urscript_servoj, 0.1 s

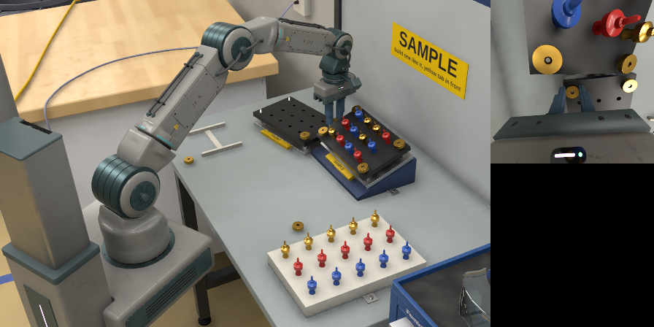R joints 7 52 -8 61 8 67 93, 705 -127 860, -1 1 -100, -95 32 1, 25. Torso joints 435. Base. Camera -667 -939 1782, 64 53 -55, 60 -80 -7
servoj([0.1271, 0.9139, -0.1431, 1.0720, 0.1310, 1.1711, 1.6301])
rq_move(198)
set_torso([0.435])
set_base([0.000, 0.000, 0.0000])

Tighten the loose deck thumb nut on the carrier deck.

servoj([0.1249, 0.9147, -0.1472, 1.0718, 0.1348, 1.1705, 1.6475])
rq_move(254)
set_base([0.000, 0.000, 0.0002])
